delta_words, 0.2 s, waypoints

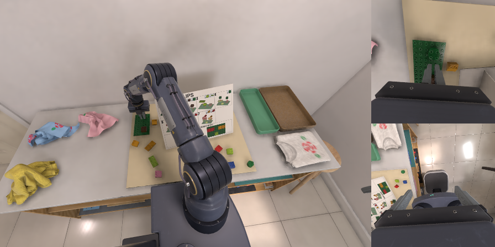R 397 347 14, 0 100 0, 14 0 -99, 110. L -263 765 583, 0 100 -1, 99 0 10, 7. Base. Head 82 55. Camera 832, 0 82 57, 100 0 0

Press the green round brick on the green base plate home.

R right 0 L left 4 down 2 away 23 tipaway 0 close 2 B500500500
